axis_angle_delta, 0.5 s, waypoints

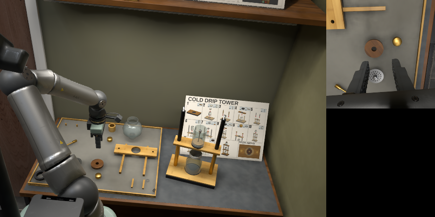R 467 32 961, 0 -1 -100, -100 -5 0, 37. Base. Camera -553 -210 1910, 81 -2 -59, 4 -100 8

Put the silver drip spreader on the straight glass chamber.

position: 1.9 10.6 -6.5; rotation: 0.01 -0.06 1.00 7.0; gripper: 4.0
base: 0.0 0.0 0.0
